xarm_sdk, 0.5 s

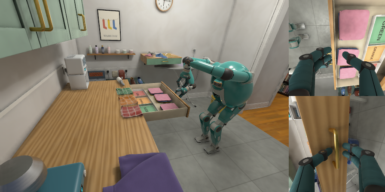R 581 -97 792, 89 0 -46, -46 0 -89, 25, tips 0 -20 144, 12 22 147, -12 22 147. L 621 64 980, 10 -9 -99, 99 -7 10, 27, tips 0 23 145, 12 -21 147, -12 -21 147. Base. Camera 1262 1082 1433, -24 -86 -44, -97 25 3
right.set_servo_cartesian([581.2, -97.5, 792.0, -117.5, -0.2, -89.7])
right.set_gripper_position(166)
right.move_thumb(0.0, -19.9, 144.2)
right.move_index(11.5, 21.8, 146.9)
right.move_middle(-11.5, 21.8, 146.8)
left.set_servo_cartesian([621.5, 64.4, 980.0, 174.0, 4.8, 85.7])
left.set_gripper_position(181)
left.move_thumb(0.0, 22.6, 145.5)
left.move_index(11.5, -21.4, 146.5)
left.move_middle(-11.5, -21.3, 146.5)
base.move(0.0, 0.0, 0.0)

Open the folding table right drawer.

right.set_servo_cartesian([576.6, -97.3, 797.4, -117.2, -0.2, -89.8])
right.set_gripper_position(255)
right.move_thumb(0.0, -33.0, 147.9)
right.move_index(11.5, 21.4, 146.6)
right.move_middle(-11.5, 21.3, 146.5)
left.set_servo_cartesian([621.7, 65.9, 979.2, 173.3, 4.8, 85.7])
left.set_gripper_position(183)
left.move_thumb(0.0, 22.5, 145.7)
left.move_index(11.5, -21.7, 146.5)
left.move_middle(-11.5, -21.4, 146.4)
base.move(-0.1, 0.0, 0.0)
